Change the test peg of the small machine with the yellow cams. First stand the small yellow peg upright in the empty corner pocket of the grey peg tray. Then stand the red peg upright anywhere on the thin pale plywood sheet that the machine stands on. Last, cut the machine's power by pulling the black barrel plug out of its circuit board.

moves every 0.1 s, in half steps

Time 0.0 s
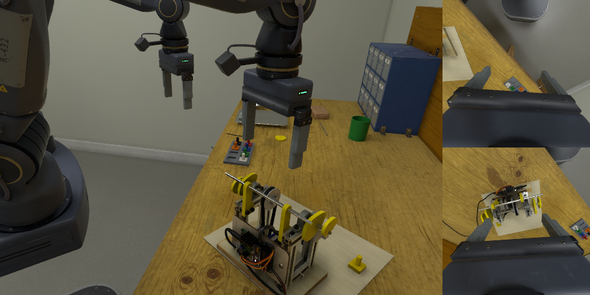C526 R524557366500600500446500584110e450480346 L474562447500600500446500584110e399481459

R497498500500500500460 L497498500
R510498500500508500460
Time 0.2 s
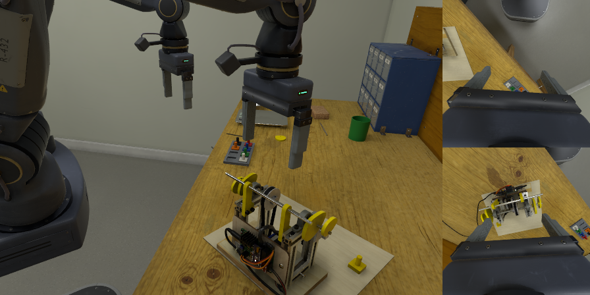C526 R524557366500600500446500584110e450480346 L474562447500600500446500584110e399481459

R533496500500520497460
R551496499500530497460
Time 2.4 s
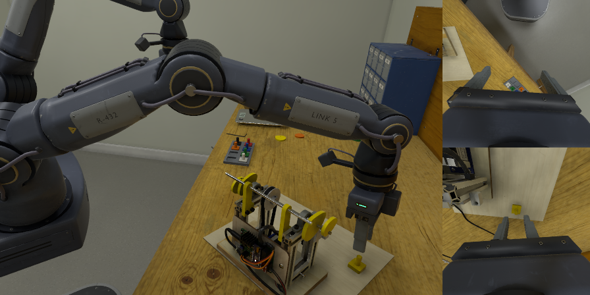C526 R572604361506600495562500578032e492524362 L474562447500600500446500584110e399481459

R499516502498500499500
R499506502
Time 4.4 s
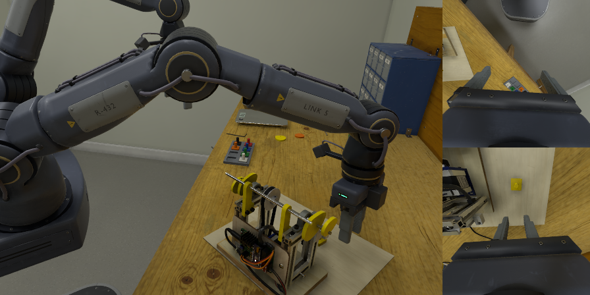C526 R567602367504600496577500564032e490520364 L474562447500600500446500584110e399481459

R463478545506538505500
R463482545506536505500
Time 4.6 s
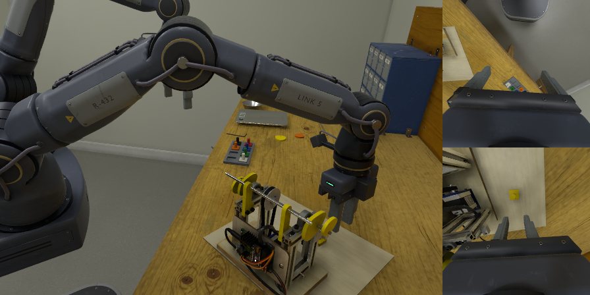C526 R563600372501600498585500553032e488516366 L474562447500600500446500584110e399481459

R463496545505532504500
R465508543503526502500
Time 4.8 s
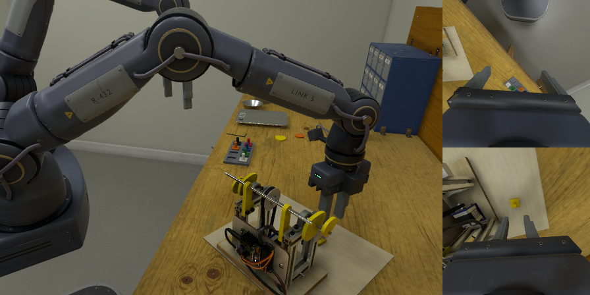C526 R560601376500600500590500543032e487513368 L474562447500600500446500584110e399481459

R475522529502514501500
R488528513
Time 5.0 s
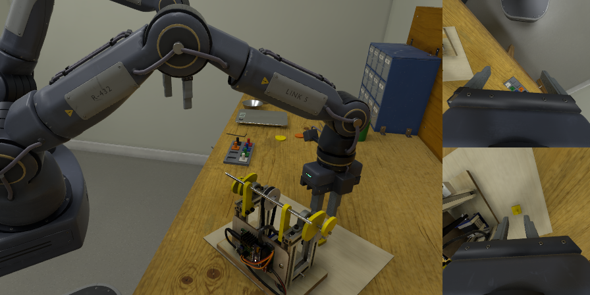C526 R558603379500600500592500540032e486512369 L473562447500600500446500584110e399481459

R496522505
R499512502
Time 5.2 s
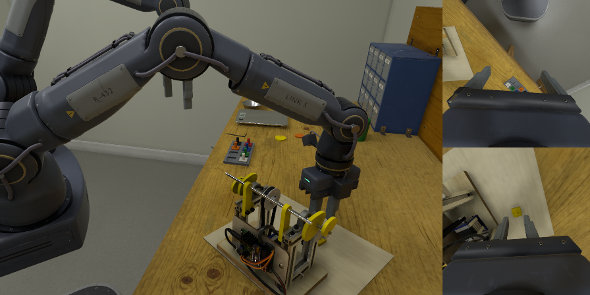C526 R558606379500600500592500540032e487513370 L474562447500600500446500584110e399481459

hold
R497500500
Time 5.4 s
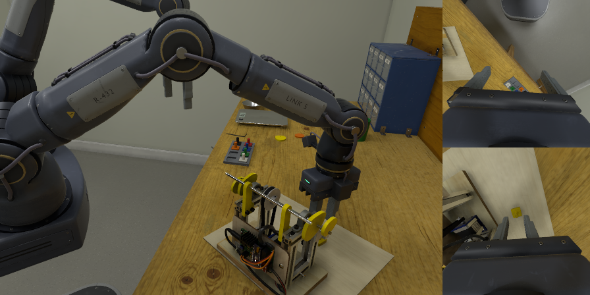C526 R558606379500600500592500540032e487514370 L474562447500600500446500584110e399481459

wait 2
R497500500
R497516500500502500500
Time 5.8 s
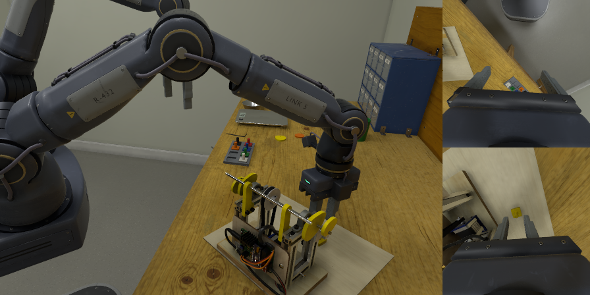C526 R558606379500600500592500540032e487514370 L474562447500600500446500584110e399481459

R497534500
R496542499500502500500
